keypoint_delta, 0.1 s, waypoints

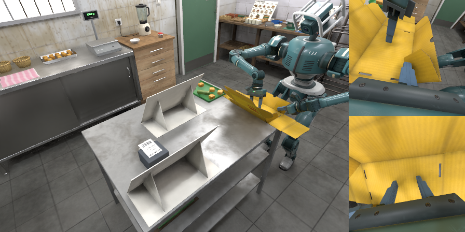R 500 792 1119, -1 96 -29, -62 22 75, 50. L 629 774 1053, -43 58 69, 85 0 53, 0. Base. Camera 1634, -4 60 80, 100 6 0

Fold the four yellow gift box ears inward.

R500510501506500496501503503 L501493461500500500500500500 B500500500
